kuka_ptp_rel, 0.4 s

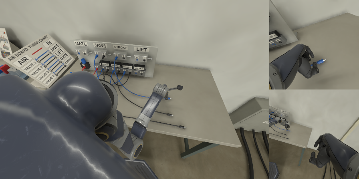R joints 85 85 -43 62 119 -109 -33, 381 -474 1271, 1 45 -90, 82 51 26, 10, tips 17 29 106, 18 64 108, 6 44 74, -10 40 66, -21 39 59. L joints -30 18 44 92 -17 -63 39, 556 264 894, 26 -24 -93, -68 -73 0, 9, tips 17 -30 106, 18 -64 107, 6 -43 74, -10 -40 66, -22 -39 60. Torso joints 659. Base. Head 50 50. Camera 82 57 1516, 41 49 -77, 77 -64 0

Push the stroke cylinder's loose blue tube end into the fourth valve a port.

R: GRIP(9.4)
L: PTP_REL {A1 0.73, A2 -0.14, A3 -0.39, A4 -6.05, A5 0.55, A6 5.89, A7 -0.14}
L: GRIP(11.9)
L: SET_thumb({thumb_x -0.1, thumb_y 2.3, thumb_z 1.0})
L: SET_index({index_x -1.0, index_y -2.0, index_z 0.1})
